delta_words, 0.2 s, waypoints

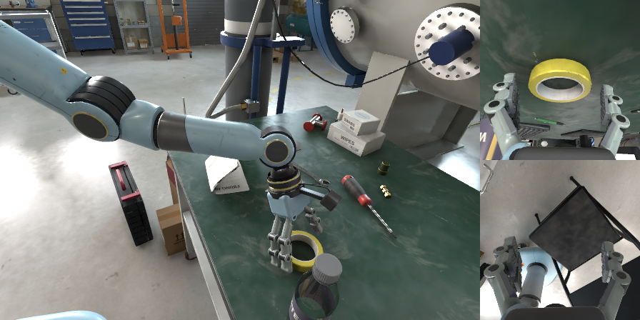R -123 394 -260, 0 100 0, -35 0 -94, 104. L 142 447 314, 30 90 -31, 72 0 69, 104. Camera 1222, 2 58 82, 100 -3 0

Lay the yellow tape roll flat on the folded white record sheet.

R right 0 L right 0 tipaway 0 close 29
